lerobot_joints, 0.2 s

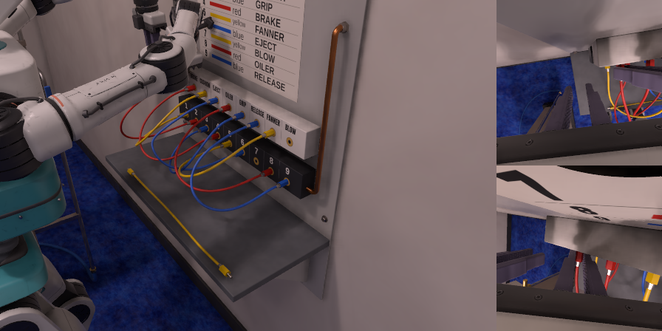R joints 98 -7 -87 47 -72 69 -127, 568 177 242, 10 51 -85, 1 -86 -51, 14. L joints 113 41 -100 77 -76 96 -145, 548 271 270, 7 0 -100, 0 -100 0, 26. Torso joints 356. Camera 7 -901 687, 52 67 -53, 80 -61 1
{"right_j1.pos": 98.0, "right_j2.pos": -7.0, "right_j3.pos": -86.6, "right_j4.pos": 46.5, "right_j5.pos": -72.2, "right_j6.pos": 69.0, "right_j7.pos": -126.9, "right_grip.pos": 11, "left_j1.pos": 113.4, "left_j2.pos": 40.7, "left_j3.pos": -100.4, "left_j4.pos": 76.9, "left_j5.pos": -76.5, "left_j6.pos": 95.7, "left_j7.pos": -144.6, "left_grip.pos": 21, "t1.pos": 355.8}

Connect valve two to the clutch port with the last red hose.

{"right_j1.pos": 97.9, "right_j2.pos": -7.6, "right_j3.pos": -86.6, "right_j4.pos": 44.9, "right_j5.pos": -72.7, "right_j6.pos": 68.2, "right_j7.pos": -127.8, "right_grip.pos": 0, "left_j1.pos": 113.3, "left_j2.pos": 40.5, "left_j3.pos": -100.4, "left_j4.pos": 76.6, "left_j5.pos": -76.5, "left_j6.pos": 95.6, "left_j7.pos": -144.8, "left_grip.pos": 21, "t1.pos": 355.8}
